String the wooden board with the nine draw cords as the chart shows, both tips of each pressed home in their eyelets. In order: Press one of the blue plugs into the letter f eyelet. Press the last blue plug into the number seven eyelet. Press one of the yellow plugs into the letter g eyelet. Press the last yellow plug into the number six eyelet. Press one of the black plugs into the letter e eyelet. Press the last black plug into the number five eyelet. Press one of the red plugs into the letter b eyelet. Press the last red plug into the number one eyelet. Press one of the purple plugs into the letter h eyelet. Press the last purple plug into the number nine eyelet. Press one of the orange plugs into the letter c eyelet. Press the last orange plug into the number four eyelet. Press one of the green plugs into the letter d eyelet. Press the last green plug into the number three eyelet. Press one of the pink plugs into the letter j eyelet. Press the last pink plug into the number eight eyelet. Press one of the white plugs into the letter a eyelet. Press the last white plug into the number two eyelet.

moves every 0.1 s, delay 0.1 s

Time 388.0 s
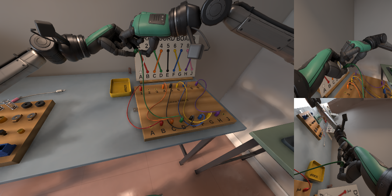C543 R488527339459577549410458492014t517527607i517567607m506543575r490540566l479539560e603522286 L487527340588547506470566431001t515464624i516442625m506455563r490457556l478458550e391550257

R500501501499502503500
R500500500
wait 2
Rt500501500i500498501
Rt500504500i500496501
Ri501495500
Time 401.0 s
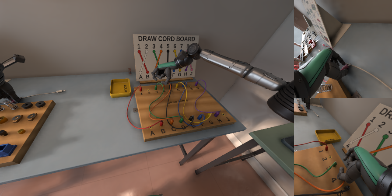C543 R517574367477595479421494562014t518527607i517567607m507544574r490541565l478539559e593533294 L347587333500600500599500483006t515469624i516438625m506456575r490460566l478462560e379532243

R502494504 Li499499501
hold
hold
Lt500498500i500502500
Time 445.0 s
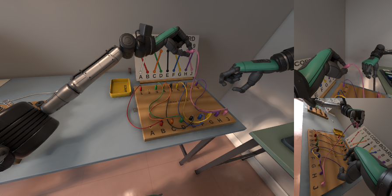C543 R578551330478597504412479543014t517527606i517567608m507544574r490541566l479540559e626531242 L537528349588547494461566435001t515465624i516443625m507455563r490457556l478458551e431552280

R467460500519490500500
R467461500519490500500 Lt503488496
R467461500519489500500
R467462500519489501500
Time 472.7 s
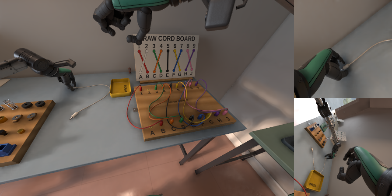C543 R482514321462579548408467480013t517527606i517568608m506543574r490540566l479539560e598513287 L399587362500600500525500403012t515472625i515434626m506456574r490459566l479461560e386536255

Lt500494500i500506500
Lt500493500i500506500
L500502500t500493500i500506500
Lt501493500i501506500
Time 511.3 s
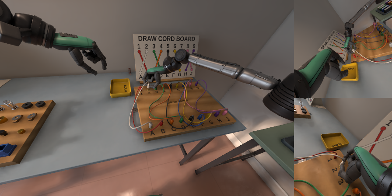C543 R503579360476594478422495562002t518533607i520556609m506545563r490543556l478542551e591532295 L455545338525595517421530446011t515472624i515434625m506457574r490460566l479461559e384536251

R500503500
R500504499
hold
hold
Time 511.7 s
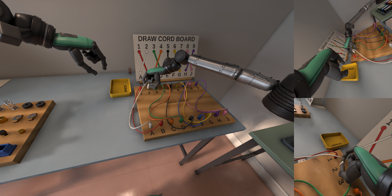C543 R503579360476594478422494562002t517534607i522556609m506545563r490543556l478542551e591532295 L455545338525595517421530446011t515472624i515434625m506457574r490460566l479461559e384536251

hold
hold
R501499501500500499500
R502495503
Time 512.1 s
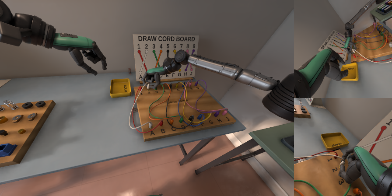C543 R503579360476594478422494562001t517534607i522556609m506545563r490543556l478542551e591532295 L455545338525595517421530446011t515472624i515434625m506457574r490460566l479461559e384536251

R501491504500500498500
R501490503e496491503
R501493502
hold
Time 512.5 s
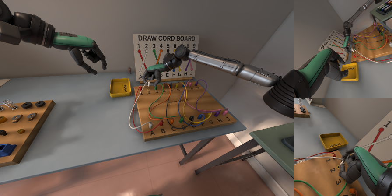C543 R504576361478595478422496562001t516534607i522556609m506545563r490543556l478542551e590530296 L455544337525595517421530446011t515472624i515434625m506457574r490460566l479461559e384535251

hold
hold
R500499499
hold
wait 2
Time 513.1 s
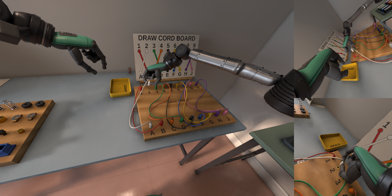C543 R504575361478595478421496562001t516534607i522556609m506545563r490543556l478542551e590529296 L455544337525595517421530446011t515472624i515434625m506457574r490460566l479461559e384535251

R499500498501500499500
R498501496502500498500
R498502495503500498500
R499503496
R500504498501500499500
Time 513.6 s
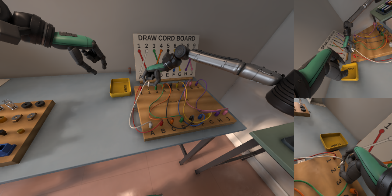C543 R503576360480596480421496562001t516534607i522556610m506545563r490543556l478542551e591529295 L455544337525595517421530446011t515472624i515434625m506457574r490460566l479461559e384535251

R500505499
R500505500
R500505500
R500504500
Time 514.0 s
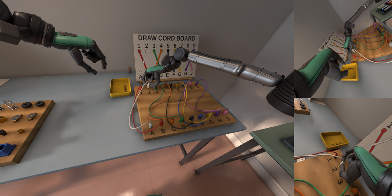C543 R503578360481596481421496562001t516534607i522556610m506545563r490543556l478542551e591529295 L455544337525595517421530446011t515472624i515434625m506457574r490460566l479461559e384535251

R500503499
hold
hold
hold
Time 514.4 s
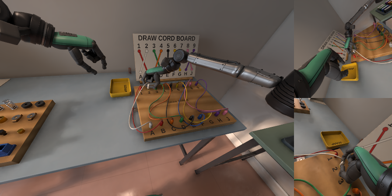C543 R503579360481596481421496562001t516534607i522556610m506545563r490543556l478542551e591530295 L455544337525595517421530446011t515472624i515434625m506457574r490460566l479461559e384536251

hold
R500501500t503518490i501482488
R500503500t504521487i502479484
R501506500
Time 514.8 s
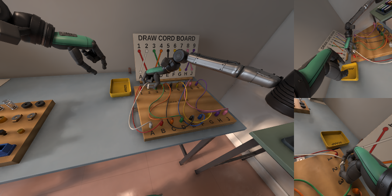C543 R503579360481596481421496562002t516534607i519556610m506545563r490543556l478542551e591530295 L455544337525595517421530446011t515472624i515434625m506457574r490460566l479461559e384536251

R501509500t504522486
R501511500i505478484
R501511500
L500500500
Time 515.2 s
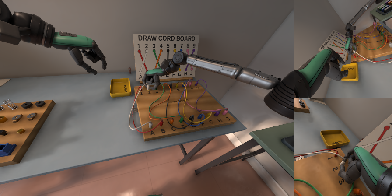C543 R503581360480596482421496562002t518534607i518556609m506545563r490543556l478542551e591531295 L455544338525595517421530446011t515472624i515434625m506457574r490460566l479461559e384536251

R501510499
hold
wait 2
R501505499t502520488i504481486m500500501l500499501
R501504499t501510494i502492492m500499505r500499502l501498502
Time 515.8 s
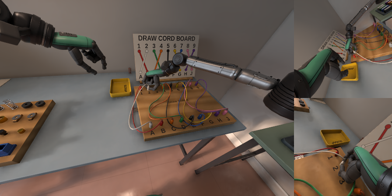C543 R503582360480596482421496562002t518534607i519556609m506545563r490543556l478542551e591531295 L455544337525595517421530446011t515472624i515434625m506457574r490460566l479461559e384536251

R501502499t500498499i500506497m500498508r500498506l500499505
R501500500t499493501i498511499m500500506l501499505
Rt499492502i498511500m500500503l500499503
R500497500t499494501i499506501m500500504r500500502l500500502
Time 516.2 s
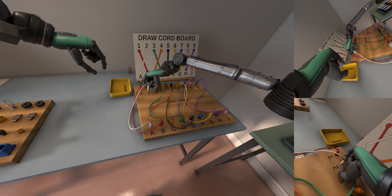C543 R504583360481596481421496562009t518530606i518564607m506544570r490541562l478540556e591531295 L455544337525595517421530446011t515472624i515434625m506457574r490460566l479461559e384535251

R501496502t500498499r500500502l500500502
R503493504t500500499i500499500r500500502
R506487507r500500502
R509481510r500500502l501500501
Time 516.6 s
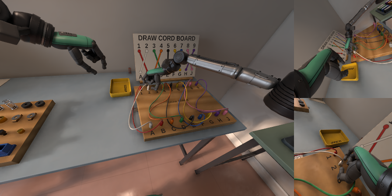C543 R504580361481596481421496562014t517527606i517567608m506543574r490541564l478540558e591531295 L455544337525595517421530446011t515472624i515434625m506457574r490460566l479461559e384535251

R514477509
R520475506e505490497
R529475500l500499501e515490489
R536477493e521493485
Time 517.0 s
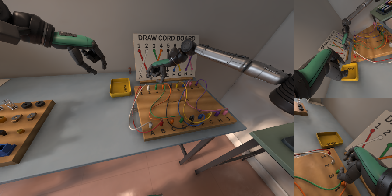C543 R512571365481596481421496562013t517527606i517567608m506543574r490541566l479540559e592528294 L455544337525595517421530446011t515472624i515434625m506457574r490460566l479461559e384536251

R542479488e527496479
R546482485e528498477
R548483484e527499475
R548482483e525499474
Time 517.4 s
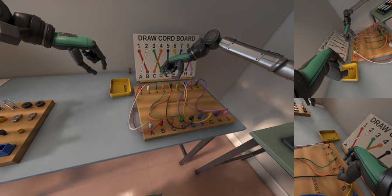C543 R530562359481596482422496562013t517527606i517567608m506543574r490541566l479539560e603526286 L455544337525595517421530446011t515472624i515434625m506457574r490460566l479461559e384536251

R548482483e522498474
R547483483
R547482483
R547482483
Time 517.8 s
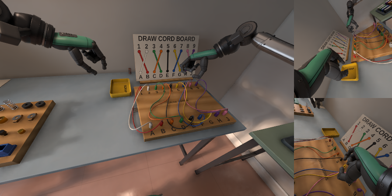C543 R551555352481596482422496562013t517527606i517567608m506543574r490541566l479539560e613526275 L455544337525595517421530446011t515472624i515434625m506457574r490460566l479461559e384536251

R548482483
R548483484
R548483484
R547482483499499500500
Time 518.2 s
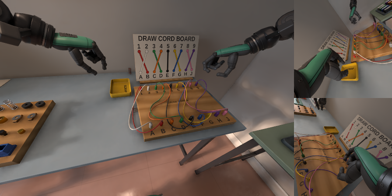C543 R572547345481596482421496562013t517527606i517567608m506543574r490541566l479539560e619527265 L455544337525595517421530446011t515472624i515434625m506457574r490460566l479461559e384536251

R544483484
R538486487499500500500
R528490491
R518493494
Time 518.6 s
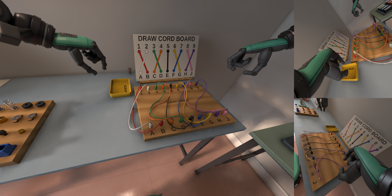C543 R590541339480596482421496562013t517527606i517567608m506543574r490541566l479539560e621527259 L455544337525595517421530446011t515472624i515434625m506457574r490460566l479461559e383536251

R509496497
hold
hold
hold
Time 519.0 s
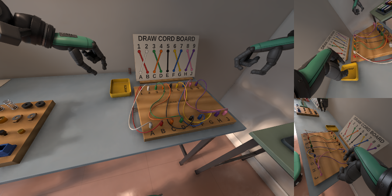C543 R593539338481596481421496562013t517527606i517567608m506543574r490541566l479539560e622527258 L455545337525595517421530446011t515472624i515434625m506457574r490460566l479461559e384536251

hold
hold
hold
hold
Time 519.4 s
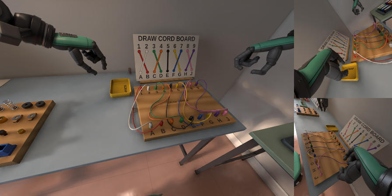C543 R593539338481596481421496562013t517527606i517567608m506543574r490541566l479539560e622527259 L455544337525595517421530446011t515472624i515434625m506457574r490460566l479461559e384536251

hold
hold
hold
hold
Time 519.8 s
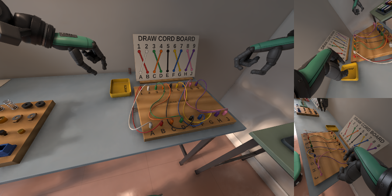C543 R593539338481596481421496562013t517527606i517567608m506543574r490541566l479539560e622527259 L455544337525595517421530446011t515472624i515434625m506457574r490460566l479461559e384536251

done
